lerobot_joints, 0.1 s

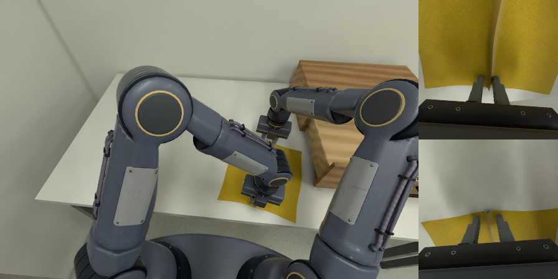R joints -5 44 2 86 -26 54 35, 533 -173 13, 1 0 -100, -22 -98 0, 30. L joints -44 50 14 105 -31 47 67, 290 -120 13, 1 -1 -100, -22 -98 0, 17. Torso joints 430. Base. Camera 46 7 637, 61 6 -79, 10 -99 0
{"right_j1.pos": -4.7, "right_j2.pos": 43.9, "right_j3.pos": 1.5, "right_j4.pos": 86.4, "right_j5.pos": -26.3, "right_j6.pos": 54.4, "right_j7.pos": 34.7, "right_grip.pos": 28, "left_j1.pos": -44.0, "left_j2.pos": 49.7, "left_j3.pos": 13.7, "left_j4.pos": 105.1, "left_j5.pos": -30.9, "left_j6.pos": 46.9, "left_j7.pos": 67.1, "left_grip.pos": 15, "t1.pos": 430.4, "forward.pos": 0.0, "left.pos": 0.0, "turn_left.pos": 0.0}

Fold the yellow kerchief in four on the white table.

{"right_j1.pos": -4.5, "right_j2.pos": 44.2, "right_j3.pos": 1.6, "right_j4.pos": 86.1, "right_j5.pos": -26.2, "right_j6.pos": 54.6, "right_j7.pos": 34.5, "right_grip.pos": 23, "left_j1.pos": -43.9, "left_j2.pos": 50.2, "left_j3.pos": 13.7, "left_j4.pos": 105.0, "left_j5.pos": -30.9, "left_j6.pos": 46.7, "left_j7.pos": 66.9, "left_grip.pos": 8, "t1.pos": 429.7, "forward.pos": 0.0, "left.pos": -0.1, "turn_left.pos": 0.0}
